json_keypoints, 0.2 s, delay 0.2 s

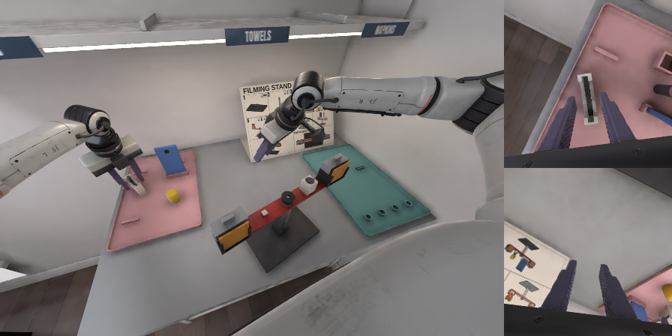R 522 -249 992, 38 17 -91, -38 92 1, 38. L 664 182 913, 18 10 -98, 46 -89 0, 40. Base. Head -25 45. Camera 144 -34 1362, 64 -30 -71, -42 -91 0
{"right": {"points": [476.2, -268.8, 1100.5, 533.5, -275.9, 991.4, 511.2, -221.9, 991.8]}, "left": {"points": [641.6, 170.8, 1030.2, 677.3, 155.9, 912.7, 649.9, 208.8, 912.8]}, "base": [0.0, 0.0, 0.000], "head": [-0.435, 0.786]}

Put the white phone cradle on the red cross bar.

{"right": {"points": [476.3, -268.9, 1100.4, 533.6, -275.9, 991.3, 511.3, -222.0, 991.7]}, "left": {"points": [645.3, 173.5, 1003.7, 680.2, 160.6, 886.3, 654.1, 209.7, 886.4]}}
